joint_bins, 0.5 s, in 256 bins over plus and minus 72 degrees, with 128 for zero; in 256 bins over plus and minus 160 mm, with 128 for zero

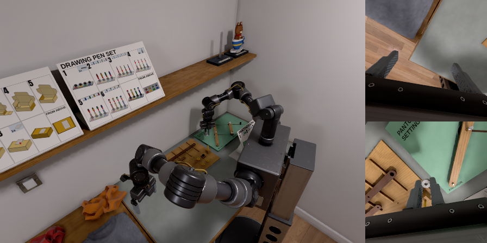R joints 102 48 -116 102 -71 4 9, 507 -371 118, 0 0 -100, -72 -70 0, 17. L joints -22 138 21 108 -65 38 135, 447 448 360, 0 0 -100, 0 -100 0, 110. Torso joints 725. Base. Camera 7 826 1201, 42 -69 -59, -87 -49 -4

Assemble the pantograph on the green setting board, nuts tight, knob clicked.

133 146 123 120 126 130 123 0 128 128 128 128 128 129 128 255 126 128 128 128
